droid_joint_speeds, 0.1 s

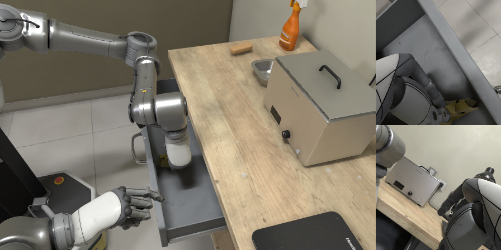R joints 73 46 -71 92 -128 8 -147, 690 66 957, 38 55 -74, 43 61 67, 43, tips 12 10 134, 16 91 136, 7 48 80, -11 43 71. L joints 47 55 -48 107 66 -92 12, 597 303 800, -36 40 -84, -66 53 53, 0, tips 16 -33 134, 19 -48 133, 7 -49 67, -11 -47 60. Torso joints 636. Camera 906 -113 1494, -36 59 -72, 85 52 0

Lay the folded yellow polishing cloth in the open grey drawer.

[0.00, 0.00, 0.00, 0.00, 0.00, 0.00, 0.00, 0.59, 0.000, 0.000, 0.000, 0.000, 0.000, 0.000, 0.000, 0.000, 0.000, 0.000, 0.000, 0.000, 0.15, -0.36, -0.18, -0.47, -0.11, 0.01, -0.06, 1.00, 0.000, 0.000, 0.000, 0.000, 0.000, 0.000, 0.000, 0.000, 0.000, 0.000, 0.000, 0.000, 0.000]
